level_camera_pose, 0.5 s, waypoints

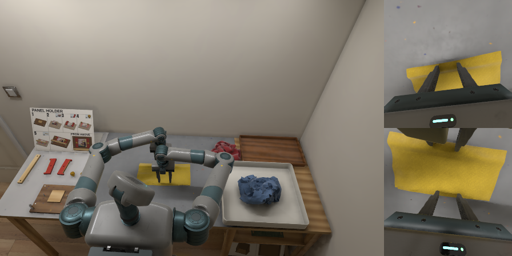R -147 1311 868, 0 100 -1, 100 0 -1, 57. L -175 1312 1007, 0 100 -1, 100 0 -5, 56. Base. Camera 1349, 1 70 71, 100 -2 0
R463828467500600499600500499057 L456828502500600499600500495056 B500500500

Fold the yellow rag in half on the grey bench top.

R460833468499600500600501501057 L459834502500600500600500501056
